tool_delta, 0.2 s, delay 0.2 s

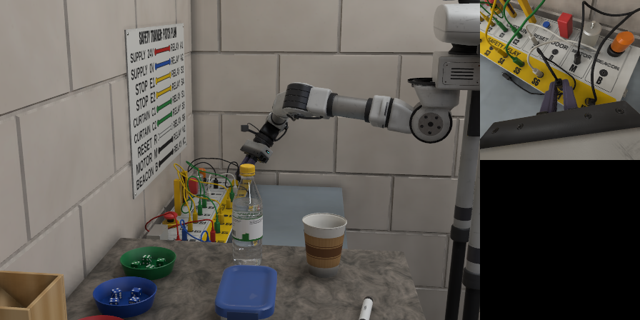R 1 550 1954, -56 74 -36, -54 0 84, 12. Base. Camera 641, 0 25 97, 100 0 0

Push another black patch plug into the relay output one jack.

R494499510500500501488 B500500500
